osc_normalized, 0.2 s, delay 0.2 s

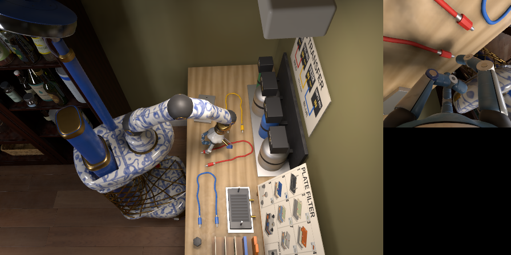R 356 -148 816, -41 6 -91, -90 14 41, 41, tips 0 28 102, 25 14 147, -25 14 147. Base. Camera 88 -752 2154, 15 48 -86, 90 -42 -7

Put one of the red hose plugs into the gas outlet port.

[0.008, -0.004, -0.091, 0.001, 0.005, 0.000, 0.43, 0.000, 0.000, 0.000, 0.000, 0.000, 0.000, 0.000, 0.000, 0.000, 0.000, 0.000, 0.000]
